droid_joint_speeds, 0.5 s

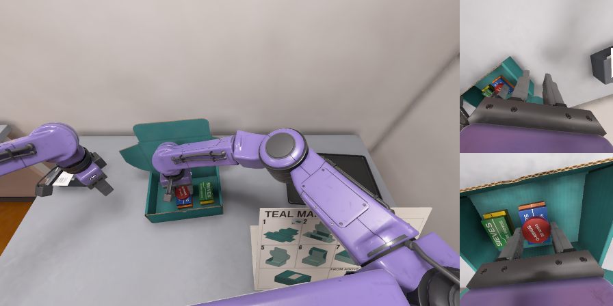R joints 85 -12 62 57 -58 -76 90, 486 109 60, 0 0 -100, 1 100 0, 54. L joints 129 62 37 112 -57 -80 16, 463 317 197, 0 0 -100, 73 69 0, 30. Torso joints 831. Base. Head -9 53. Camera 123 -12 741, 60 -9 -80, -16 -99 0

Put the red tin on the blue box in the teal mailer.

[0.00, 0.00, 0.00, 0.00, 0.00, 0.00, 0.00, 0.26, 0.00, 0.00, 0.00, 0.00, 0.00, 0.00, 0.00, 0.68, 0.000, 0.000, 0.000, 0.000, 0.00, 0.00]
